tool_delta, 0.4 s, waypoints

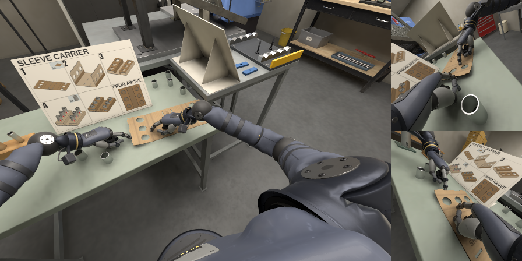R -129 543 421, -27 96 -9, -87 -21 44, 0, tips 33 78 95, 31 114 119, 6 41 64, -10 37 59, -22 37 54. L -323 541 360, 28 95 13, -61 28 -74, 0, tips 33 -78 94, 27 -107 122, 5 -40 64, -10 -38 59, -22 -37 55. Base. Camera 534, 0 77 64, 100 0 0

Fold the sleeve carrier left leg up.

R499498510504500501500i497493503m500500500r500500499l500500500 L504486494507503500500t500500500i502496499m500500500r500501501l500500500 B500500500
